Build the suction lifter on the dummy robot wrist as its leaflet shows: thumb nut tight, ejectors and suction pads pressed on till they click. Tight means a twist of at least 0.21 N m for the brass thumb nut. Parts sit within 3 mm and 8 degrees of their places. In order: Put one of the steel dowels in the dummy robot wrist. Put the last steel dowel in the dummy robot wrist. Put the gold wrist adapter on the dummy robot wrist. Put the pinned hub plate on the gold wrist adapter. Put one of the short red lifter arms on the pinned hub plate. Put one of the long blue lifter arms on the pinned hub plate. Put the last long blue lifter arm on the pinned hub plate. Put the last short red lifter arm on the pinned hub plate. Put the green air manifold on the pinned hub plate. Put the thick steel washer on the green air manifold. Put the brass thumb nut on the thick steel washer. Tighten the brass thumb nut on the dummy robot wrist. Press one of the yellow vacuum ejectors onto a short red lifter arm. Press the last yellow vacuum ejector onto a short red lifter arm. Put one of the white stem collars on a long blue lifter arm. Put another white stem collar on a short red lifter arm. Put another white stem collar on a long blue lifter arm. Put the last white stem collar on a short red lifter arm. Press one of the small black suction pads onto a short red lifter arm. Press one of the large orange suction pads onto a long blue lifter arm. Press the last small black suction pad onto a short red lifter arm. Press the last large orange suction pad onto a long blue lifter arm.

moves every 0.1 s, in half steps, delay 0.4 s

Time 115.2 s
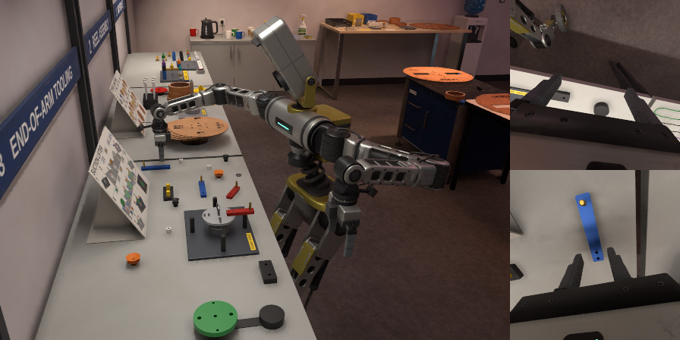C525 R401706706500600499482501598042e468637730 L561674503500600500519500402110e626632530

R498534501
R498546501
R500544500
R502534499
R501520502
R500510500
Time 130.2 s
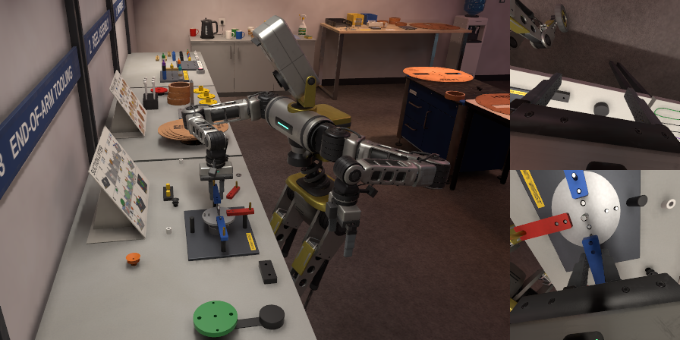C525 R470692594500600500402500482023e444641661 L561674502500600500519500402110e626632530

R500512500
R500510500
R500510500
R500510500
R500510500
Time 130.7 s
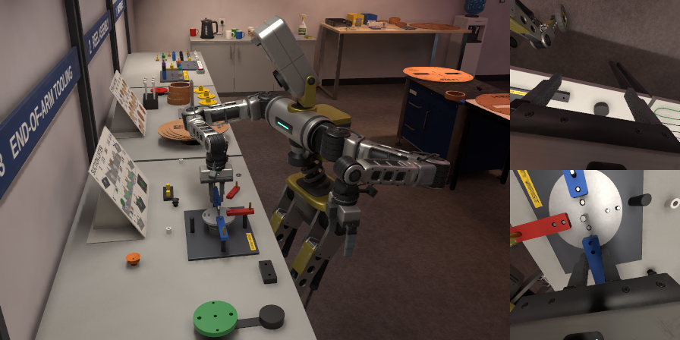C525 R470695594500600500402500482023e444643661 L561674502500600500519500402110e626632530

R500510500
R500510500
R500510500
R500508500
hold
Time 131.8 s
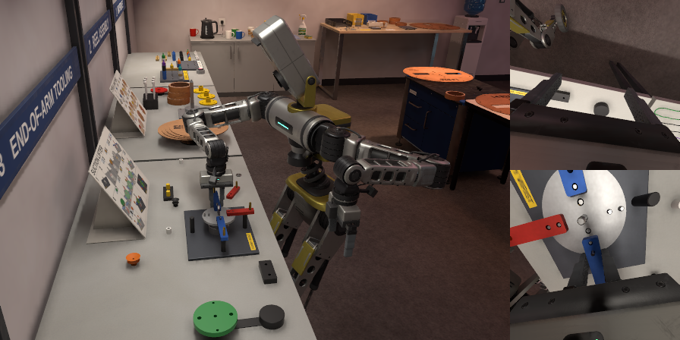C525 R470700594500600500402500482023e445645662 L561674503500600500518500402110e626632530

hold
R500492500 L499502498500498500500
R500476500 L499506494500494500500
R495460518 L500508491500490500500
R488450547 L500510489500486500500
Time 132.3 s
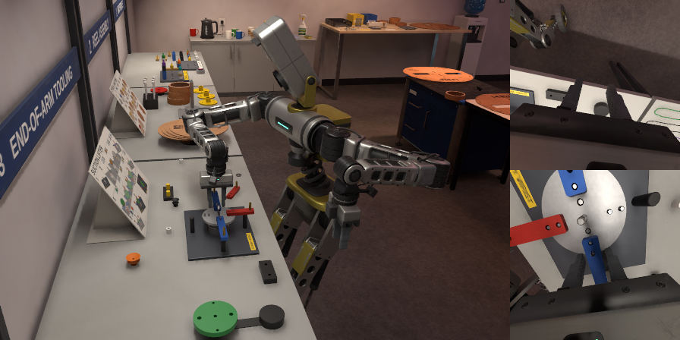C525 R470700594500600500402500482035e445645662 L561674503500600500519500402042e626632530

R479454572 L499510492500488500500
R474466590 L499508494500492500500
R473476597 L500504496500494500500
R472482600
R472486600
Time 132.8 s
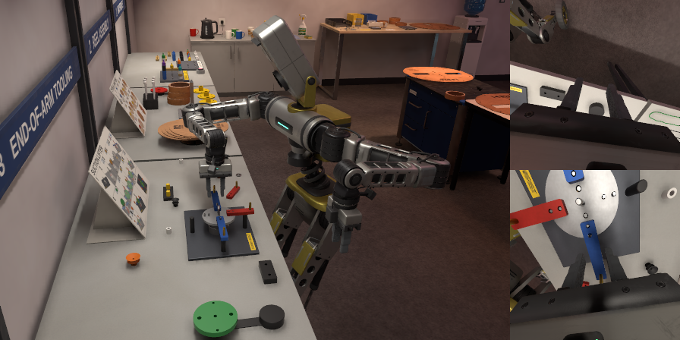C525 R468691601500600500402500482035e443641666 L561676500500600500527500404042e626632530

R474488601
R477488602
R479486601
R481486600
R486486602
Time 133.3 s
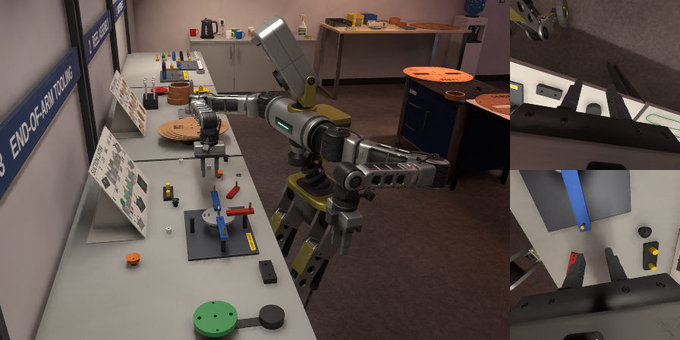C525 R461685628500600499402500482035e446637695 L561677500500600500530500405042e626631529

R488486603
R488486603
R491488604
R493488604
R497486602e606488552
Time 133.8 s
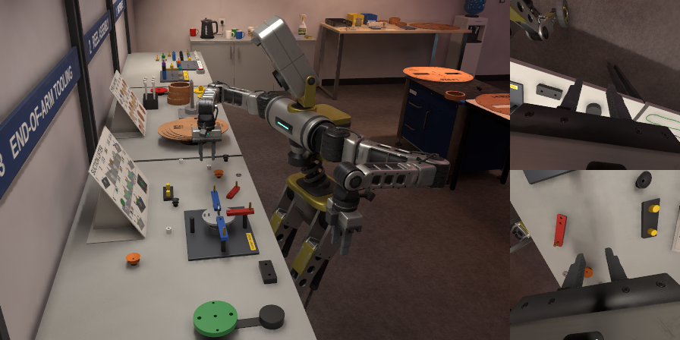C525 R456681656500600499402500482035e462634725 L561677500500600500530500405042e626631529

R497486604e605496541
R499486603
R500488600
R501488591
R501490578
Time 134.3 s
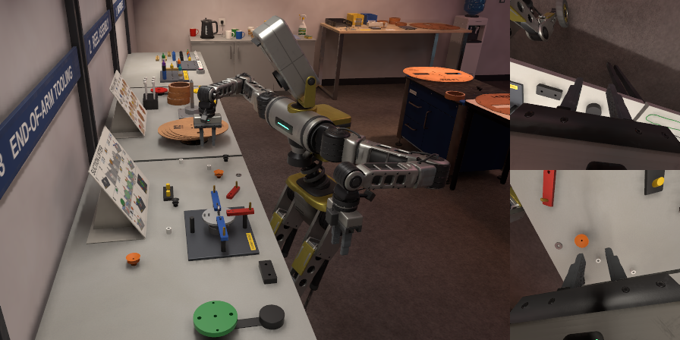C525 R455678684500600500402500482035e491629744 L561677500500600500530500405042e626632529

R502492558
R502494539
R501498522
R500500509
hold
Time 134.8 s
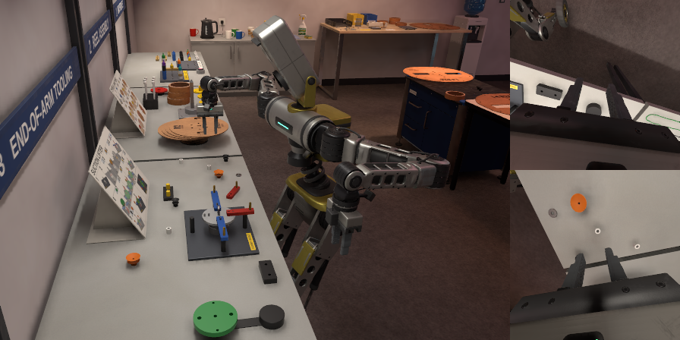C525 R456675709500600500402500482035e514628748 L561676500500600500530500405042e626632529

hold
B500500499
B500500493
B501500480
R503500501 L498500501 B502500465
B502500452
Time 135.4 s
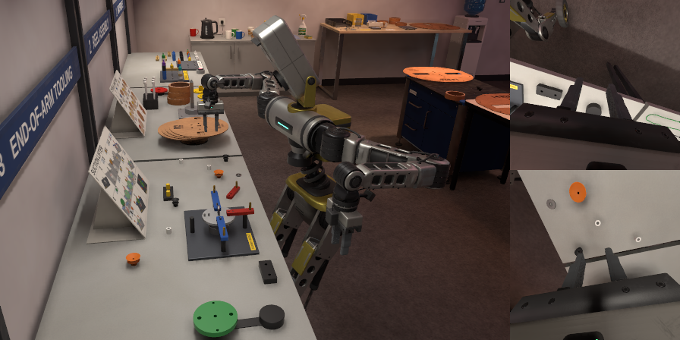C525 R456674713500600500402500482035e518627748 L561676500500600500530500405042e626632529

L497500499 B502500442
B502500435
R501500502 L498500501 B503500430
Re500506500 B503500427
B503500428
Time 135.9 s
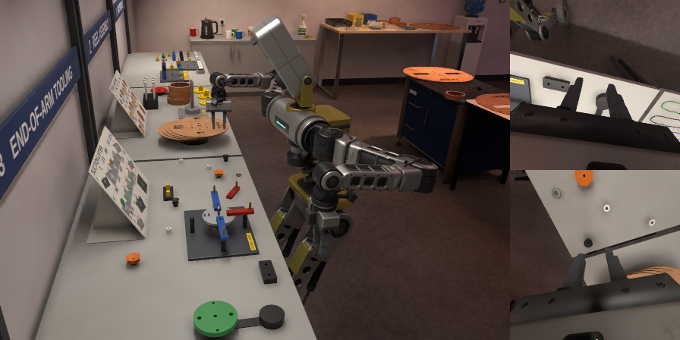C525 R466674723500600500400500494035e529627751 L544677500500600500518500402042e615632522

B503499433
B503499440
B502500450
R499500498 B501500462
L501500497 B501500475
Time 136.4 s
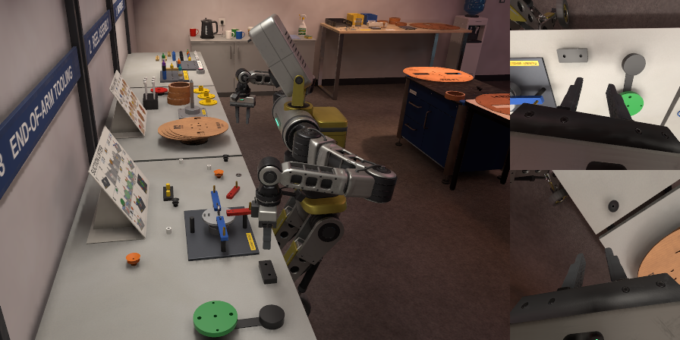C525 R493674743500600500402500521035e561628752 L508677506500600500491500400042e583632509

L502500499 B500500489
R497500499 L502500499
hold
hold
L500500500
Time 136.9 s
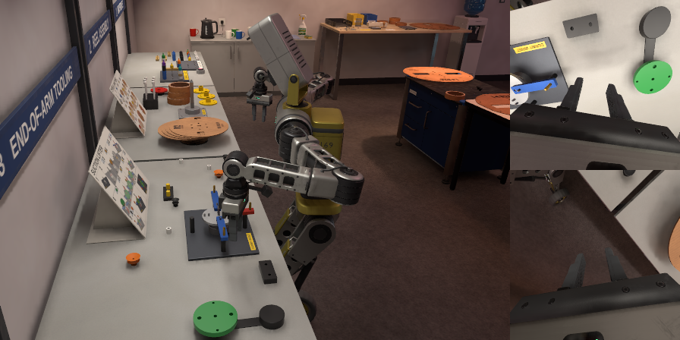C525 R510674750500600500406500535035e581628749 L489676514500600500476500403042e560631505

hold
hold
L495492513500506500500
L489484529500512500500
L480490555500520500500
L472500576500530500500
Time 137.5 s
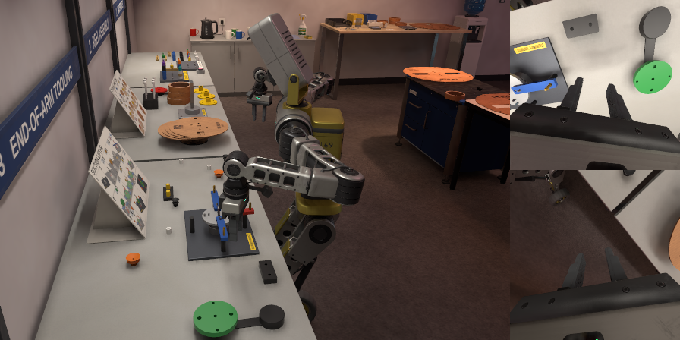C525 R509674750500600500406500535035e581628749 L490677514500600500477500403042e561632505

L468506586500536500500
L466510591500536500500
L467512593500536500500
L468512591502536499500
L468512592502536499500
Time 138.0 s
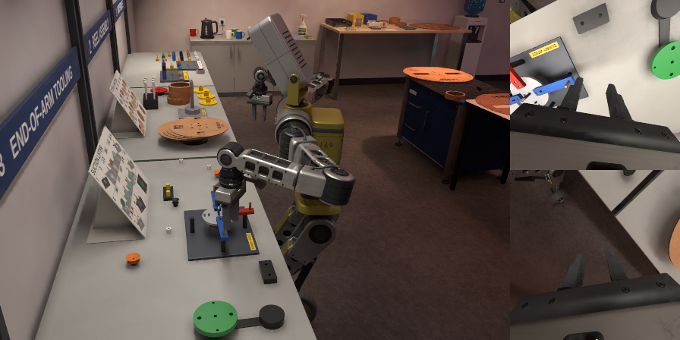C525 R509674750500600500406500535035e581628749 L485675527500600500459500409042e554631503

L471512593500536500500
L476512596501536502500
L481514596503536501500e389502525
L485512596502536499500e387500536
L488512597500538500500e386502548
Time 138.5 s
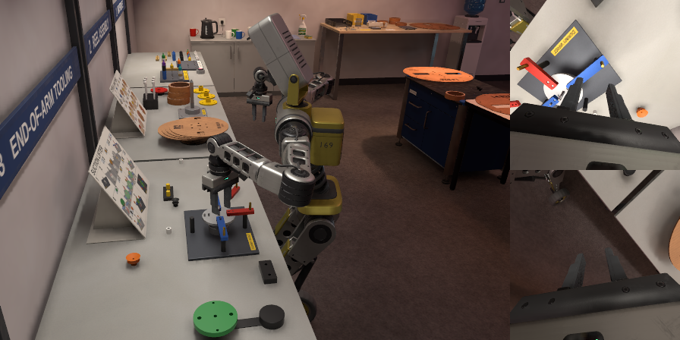C525 R509674750500600500406500535035e581628749 L476678553501600500430500428042e528630500

L494514601501538502500e390504559
L498512601501536502500
L503512601500536500500
L506514604502536499500
L512514606502536499500
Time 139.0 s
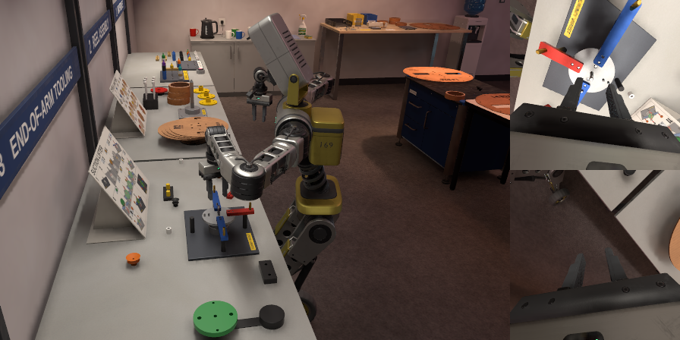C525 R509674750500600500406500535035e581628749 L472682579500600499410500457042e497631509

L515512605503536501500
L518512606501536502500
L520514605500536500500
L520514605502534499500e464502612
L519518603502534499500
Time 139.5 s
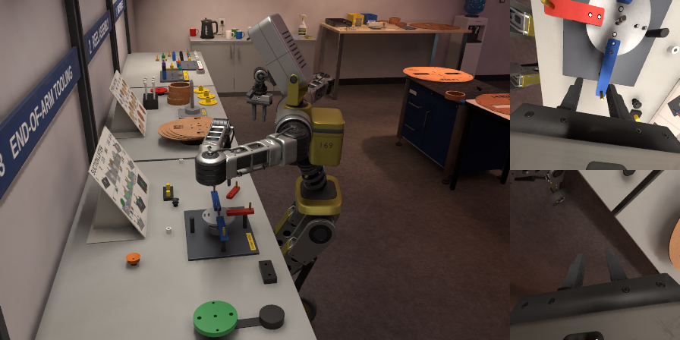C525 R509674750500600500406500535035e581628749 L474685608500600499400500490042e471634533

L515534594501532502500
L514552581503528501500
L510562552502518499500
L505562526500510500500
L500548511
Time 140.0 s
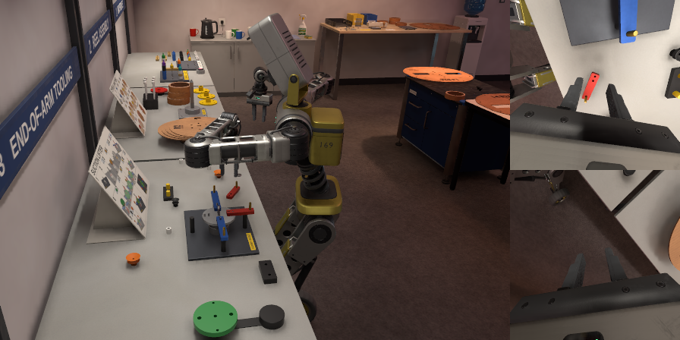C525 R509674750500600500406500535035e581628749 L480690636500600499403500523042e459635565

L500532504
L500516500
hold
hold
hold
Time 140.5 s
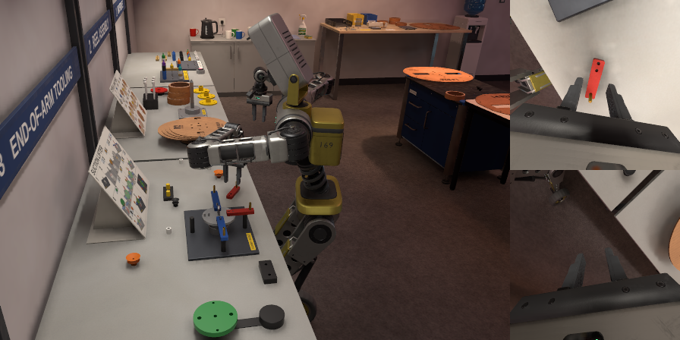C525 R509674750500600500406500535035e581628749 L482704647500600499406500535042e460643579

L499516503502500499500
L499534503
L500544500
L500544500
L501534502
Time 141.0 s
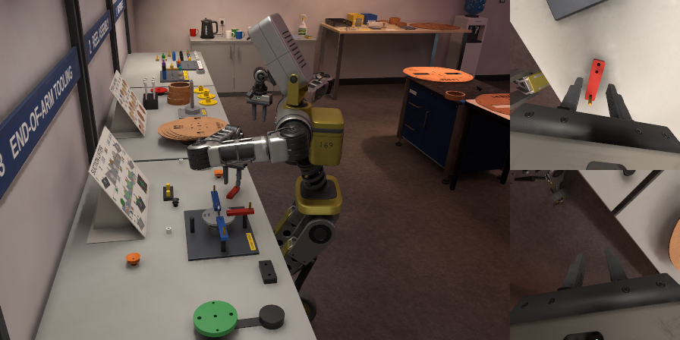C525 R509674750500600500406500535035e581628749 L482706647500600500406500535042e460644578

L500522500
L500510500
hold
L500500500
hold
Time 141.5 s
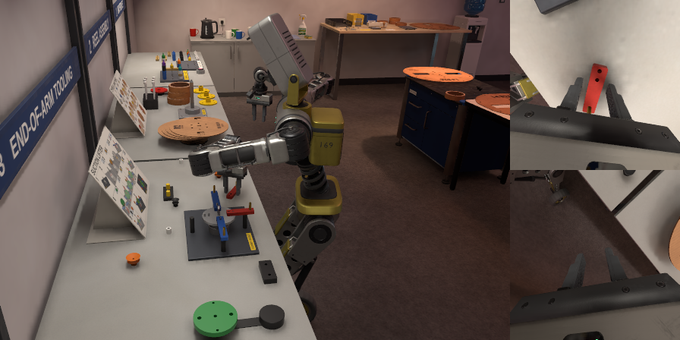C525 R509674750500600500406500535035e581628749 L482716647500600500406500535042e461650578

L500500500500500500460
L500500500500500500460
L500500500500500500476
hold
hold
hold
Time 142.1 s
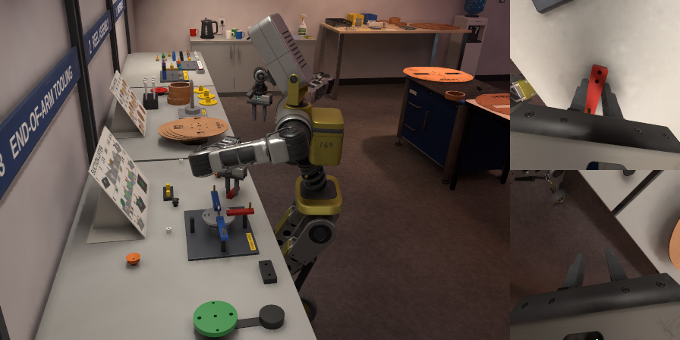C525 R509674750500600500406500535035e581628749 L482717647500600500406500535023e461651578

L500496500
L500482500
L499462498
L498434495500496500500
L495412489500488500500
L491404474500476500500
L485408456499464498500
L480430439499450498500
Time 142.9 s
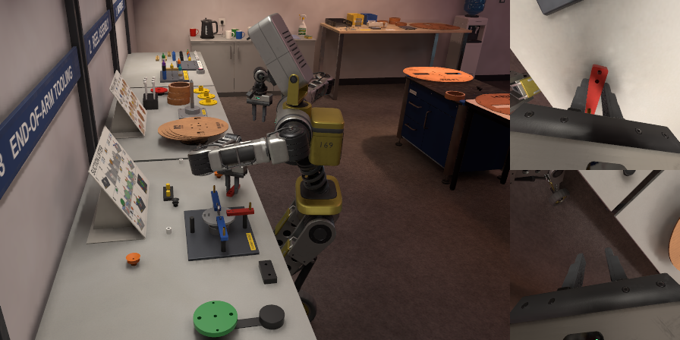C525 R509674750500600500406500535035e581628749 L482713647500600501406500535023e461648578

L476456425498436501500
L473474418498430501500
L472482416499430498500
L473486418500430500500
L475488417498430501500
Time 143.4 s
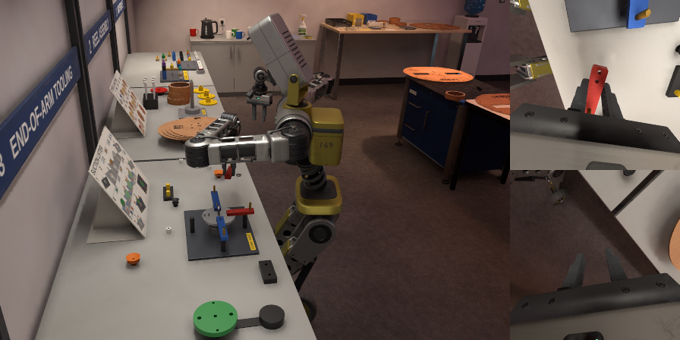C525 R509674750500600500406500535035e581628749 L478690637500600501400500508023e459637567

L473486418500430500500
L473486418500430500500
L475486417499430498500
L473486418499430498500
L471486419498430501500
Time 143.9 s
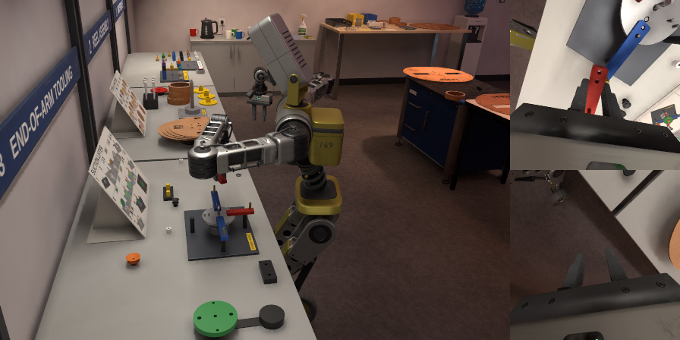C525 R509674750500600500406500535035e581628749 L471685615499600501417500444023e466634543

L473490418498430501500e557488445
L474508422500432500500e560494448
L477530427500438500500
L484550448498458501500
L491558474498478501500
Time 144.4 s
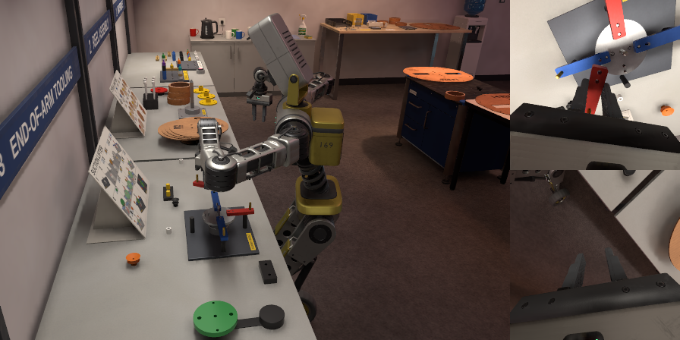C525 R509674750500600500406500535035e581628749 L463681592500600501470500405023e480633522

L496548491500490500500
L498530496
L500518500
L501510502
hold
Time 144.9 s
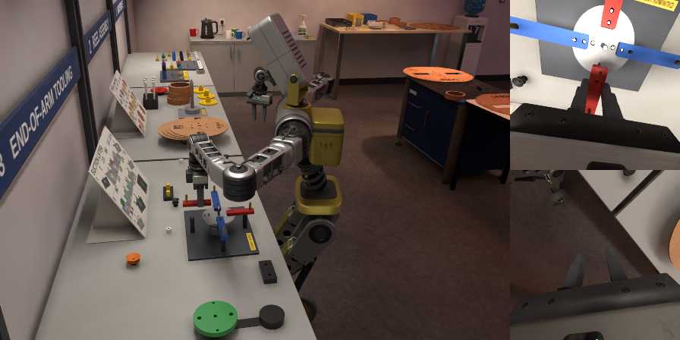C525 R509674750500600500406500535035e581628749 L458690576500600500517500401023e492635513

L500500500
hold
hold
L500500500
L500504500498500501500
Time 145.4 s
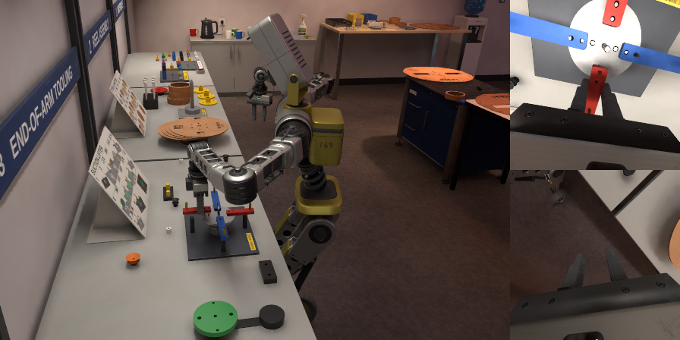C525 R509674750500600500406500535035e581628749 L458695576500600500518500402023e492637513

L499506498
L500508500
L500510500
L500510500
L500510500
L500510500
L500510500
L500510500
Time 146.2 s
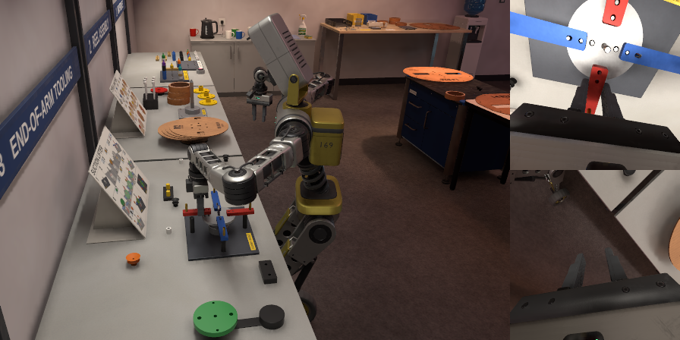C525 R509674750500600500406500535035e581628749 L458697576499600499518500402023e492637513

L500508500
hold
hold
L500500500
hold
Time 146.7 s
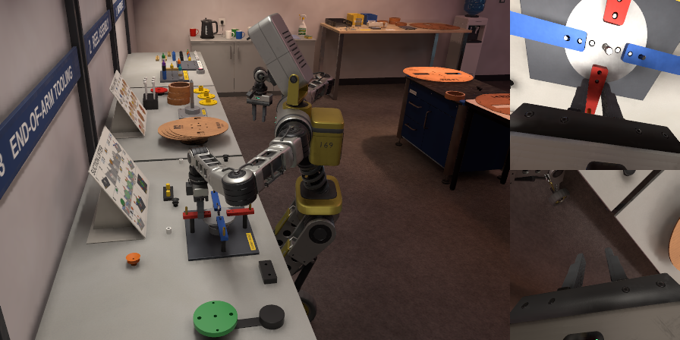C525 R509674750500600500406500535035e581628749 L458699576499600499518500402023e492638513

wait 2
L500500500500500500540
L500500500500500500540
L500500500500500500540
L500500500500500500540
L500500500500500500530
hold
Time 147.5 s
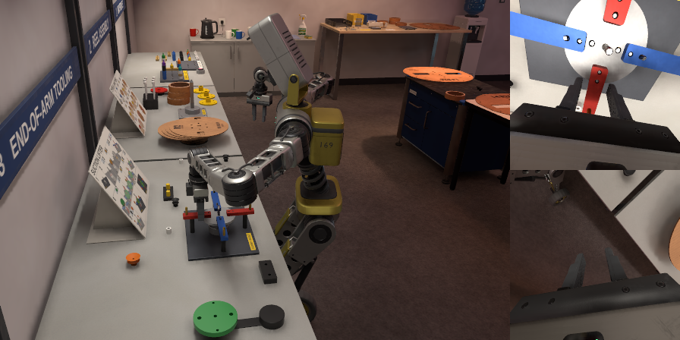C525 R509674750500600500406500535035e581628749 L458700576499600500518500402058e492638513

L500494500
L500478500
L500458491500502500500
L505438472500512500500
L511436445500524500500
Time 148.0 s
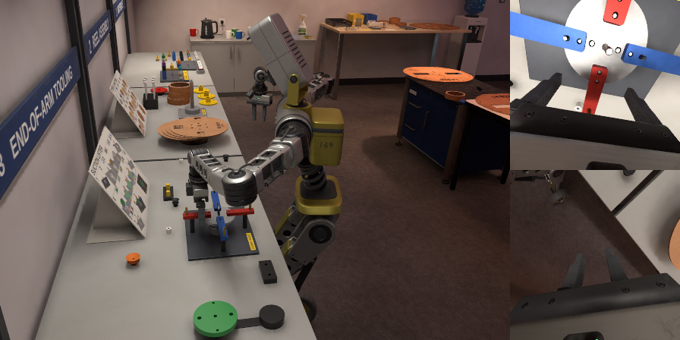C525 R509674750500600500406500535035e581628749 L458699576499600500518500402110e492638513

L517458418499534498500
L520482402499540498500
L520498395500544500500
L520508395500546500500
L520510395500546500500
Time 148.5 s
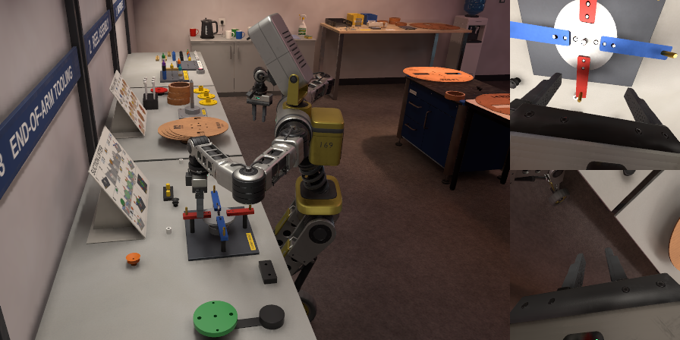C525 R509674750500600500406500535035e581628749 L460686565499600500502500400110e503633507

L521510395500544500500
L521508393498544501500
L520508395497546499500
L520510395499546498500e550498500
L521510395500546500500e545500504
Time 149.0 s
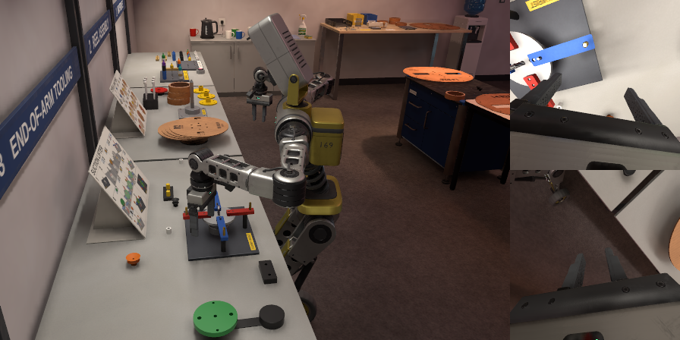C525 R509674750500600500406500535035e581628749 L464687539499600500465500406110e524631501

L521510395500546500500e537498504
L521510395498546501500e528500503
L517508394498546501500
L519508393498546501500
L521510395500544500500
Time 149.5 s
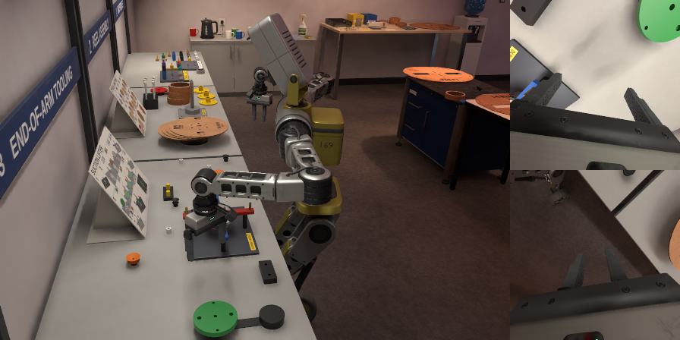C525 R509674750500600500406500535035e581628749 L470689510500600501430500429110e540629501

L520512397500544500500
L519516398497544499500
L518522407497542499500
L514530426498534501500
L508534448498524501500
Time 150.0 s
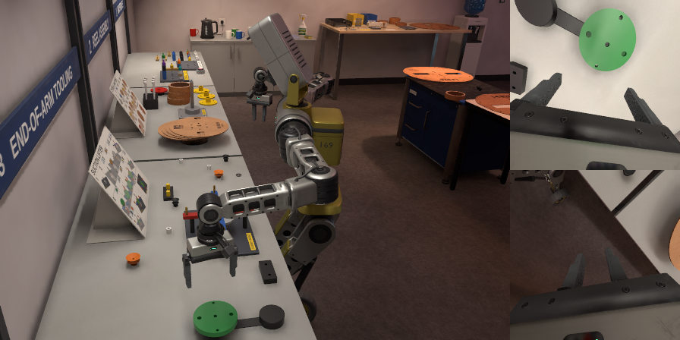C525 R509674750500600500406500535035e581628749 L475692480499600501407500464110e544629501

L503532472
L500524491500504500500
hold
hold
hold
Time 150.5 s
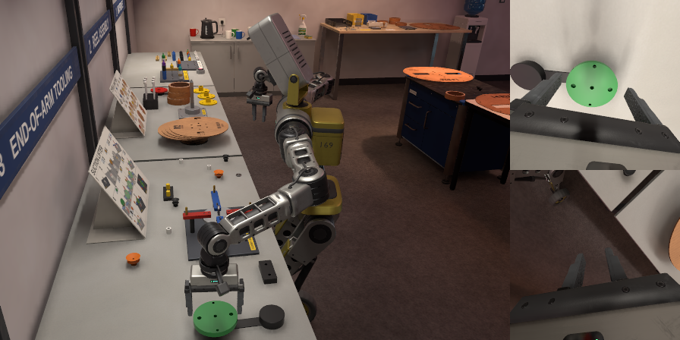C525 R509674750500600500406500535035e581628749 L479699460500600500400500494110e538629500

hold
L498514501
L499530503
L499538503499500498500
L500536500
L499528503
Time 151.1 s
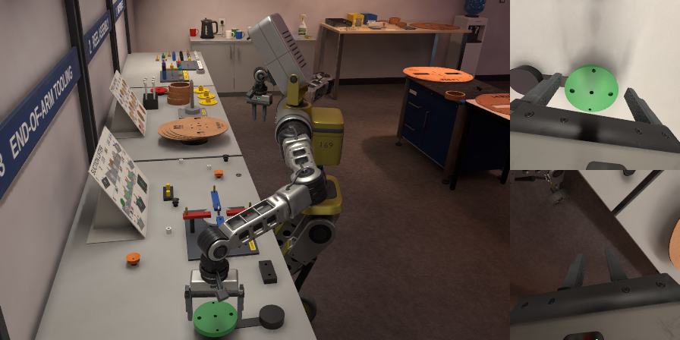C525 R509674750500600500406500535035e581628749 L479701460500600500400500495110e536630500

L501518502
L501508506
L500502509
hold
hold
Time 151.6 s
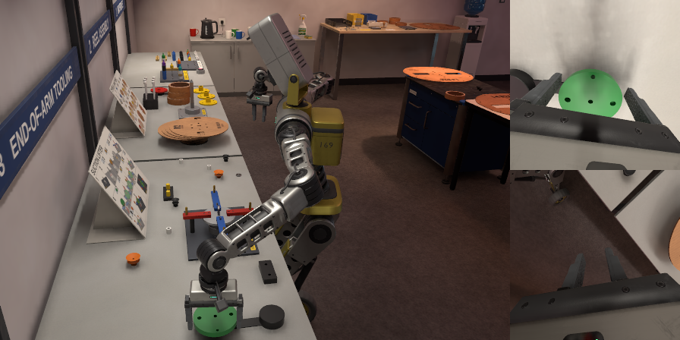C525 R509674750500600500406500535035e581628749 L478710460500600500400500495110e533631500

hold
L500500500500500500460
L500500500500500500460
L500500500500500500460
L500500500500500500490
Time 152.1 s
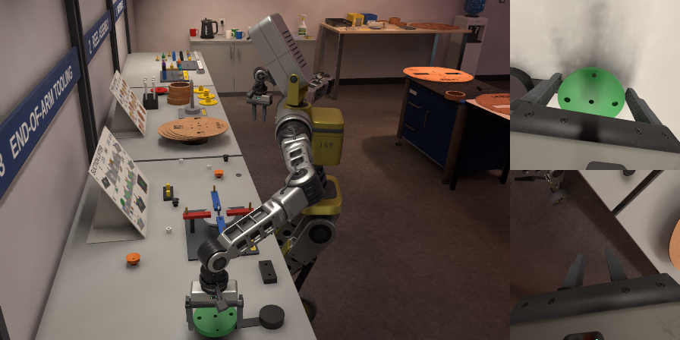C525 R509674750500600500406500535035e581628749 L478711462500600500400500495110e534630500

L500500500500500500490
L500500500500500500490
L500490500
L500472500
L498448516e528500499
L496428541
L497430567
L495446589
